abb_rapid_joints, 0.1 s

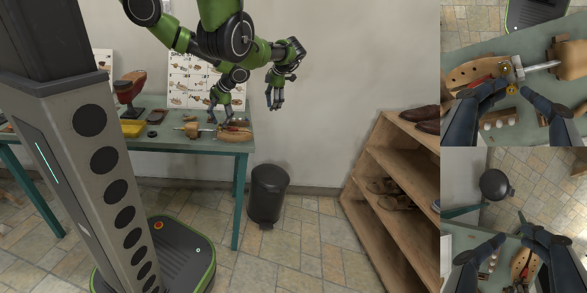R joints 13 8 77 37 -67 110, 546 -267 917, 0 -1 -100, -68 -73 1, 23, tips 0 -21 146, 12 19 146, -12 19 146. L joints -51 28 37 -20 -100 -29, 390 -101 859, 0 0 -100, -12 99 0, 22, tips 0 19 145, 12 -19 147, -12 -20 147. Torso joints 833. Base. Camera -292 -503 1265, 72 42 -56, 52 -86 2
T_ROB_R: MoveAbsJ [12.9,7.8,77.2,36.7,-67.2,110.4], vmax, fine, tool0;
T_ROB_R: g_MoveTo 22.6;
T_ROB_R: Set_thumb [0.0,-20.7,145.6];
T_ROB_R: Set_index [11.5,19.1,146.2];
T_ROB_R: Set_middle [-11.5,19.0,146.3];
T_ROB_L: MoveAbsJ [-51.0,28.1,36.7,-20.2,-99.5,-29.3], vmax, fine, tool0;
T_ROB_L: g_MoveTo 21.6;
T_ROB_L: Set_thumb [0.0,19.3,145.1];
T_ROB_L: Set_index [11.5,-18.8,146.8];
T_ROB_L: Set_middle [-11.5,-20.0,147.1];
Set_torso [833.5];
Set_base [0.0,0.0,0.0];

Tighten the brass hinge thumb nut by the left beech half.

T_ROB_R: Set_thumb [0.0,-20.4,145.5];
T_ROB_R: Set_index [11.5,18.9,146.1];
T_ROB_R: Set_middle [-11.5,18.9,146.4];
T_ROB_L: MoveAbsJ [-48.8,31.4,30.9,-10.8,-100.9,-15.2], vmax, fine, tool0;
T_ROB_L: g_MoveTo 20.7;
T_ROB_L: Set_thumb [0.0,19.4,144.7];
T_ROB_L: Set_index [11.5,-18.7,146.8];
T_ROB_L: Set_middle [-11.5,-18.7,146.8];
Set_base [0.0,-0.2,0.0];
